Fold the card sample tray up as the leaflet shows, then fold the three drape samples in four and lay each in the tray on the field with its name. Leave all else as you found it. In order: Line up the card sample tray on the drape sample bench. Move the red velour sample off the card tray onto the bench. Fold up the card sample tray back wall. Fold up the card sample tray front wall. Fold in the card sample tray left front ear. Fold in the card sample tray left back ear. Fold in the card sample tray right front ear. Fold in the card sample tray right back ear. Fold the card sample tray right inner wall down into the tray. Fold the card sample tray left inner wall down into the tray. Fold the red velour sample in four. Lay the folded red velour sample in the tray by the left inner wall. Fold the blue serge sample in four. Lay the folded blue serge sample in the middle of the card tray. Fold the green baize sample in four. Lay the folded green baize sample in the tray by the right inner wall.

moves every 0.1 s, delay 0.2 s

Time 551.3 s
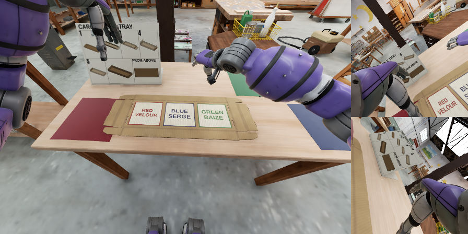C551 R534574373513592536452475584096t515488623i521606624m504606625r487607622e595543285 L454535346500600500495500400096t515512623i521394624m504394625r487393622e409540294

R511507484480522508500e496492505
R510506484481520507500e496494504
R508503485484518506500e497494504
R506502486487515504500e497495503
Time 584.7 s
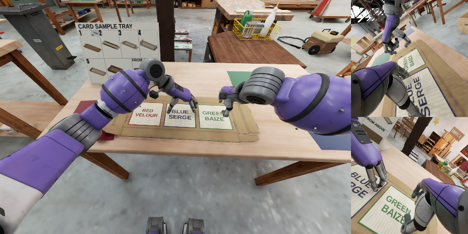C551 R551590333500600503506497600029t516516607i516577607m506544574r490540566e613544264 L510599340499600500400499491096t515512623i521394624m504394625r487393622e434570293

R513496469503500500500 L501509500
R514497468503500499500 L500510500
R513497471502500499500 L500509500
R508498481501500500500 L499506500
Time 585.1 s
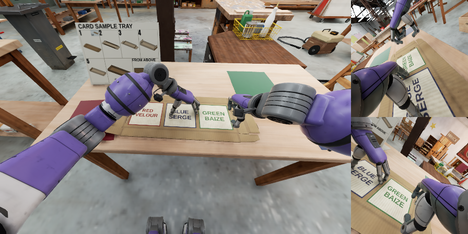C551 R556588320500600508506492600029t516516607i516577607m506544574r490540566e620541252 L511603340500600500400500491096t515512623i521394624m504393625r487393622e435571292

R503500494 L499506500
hold
Lm500500501
L499505499
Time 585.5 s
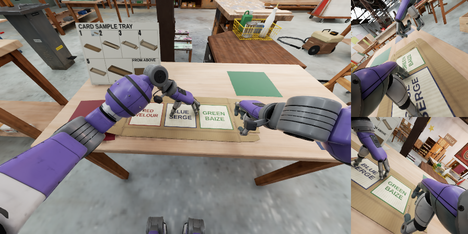C551 R558588315501600509506491599029t516516607i516577607m506544574r490540566e622539247 L511603340501600501400501491096t515512623i521394624m504393624r487393622e435572292

L500505496500501502500m499500502
L500505493499502502500
L500505491499503502500
L500505490499504502500m502501501
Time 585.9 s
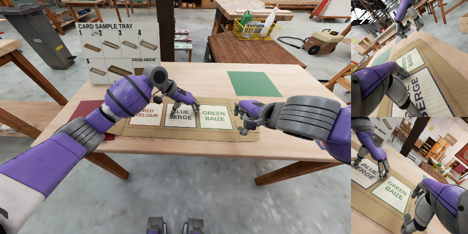C551 R558588315501600509506491599029t516516607i516577607m506544574r490540566e622539247 L511603340501600501400502491096t515512623i521394624m502394625r487393622e434572291

L500505490499504502500
L500505489499504502500m503504501
L499505489499504502500
L499505490499504502500m504505501
